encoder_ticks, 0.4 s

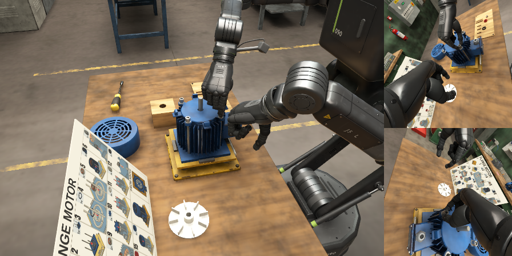R joints 92 11 -94 82 83 -50 13, 506 109 206, 0 0 -100, 50 87 0, 1, tips 15 35 124, 16 58 125, 7 45 63, -10 42 56, -22 41 51. L joints 50 50 -25 96 82 -87 -27, 495 283 243, 0 0 -100, -57 82 0, 22, tips 15 -21 124, 15 -72 125, 6 -44 74, -10 -40 66, -21 -39 59. Torso joints 306. Base. Camera 720 756 702, -15 -76 -64, -98 20 -1
3092,2178,978,2976,2987,1484,2201,1,15,35,124,16,58,125,7,45,63,-10,42,56,-22,41,51,2621,2613,1762,3138,2981,1053,1743,22,15,-21,124,15,-72,125,6,-44,74,-10,-40,66,-21,-39,59,306,0,0,2048

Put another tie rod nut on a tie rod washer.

3090,2177,977,2975,2987,1485,2201,2,15,34,124,16,59,125,7,45,63,-10,41,56,-21,41,52,2621,2613,1762,3138,2981,1053,1743,22,15,-21,124,15,-73,125,6,-44,75,-10,-40,66,-21,-39,59,306,0,0,2048
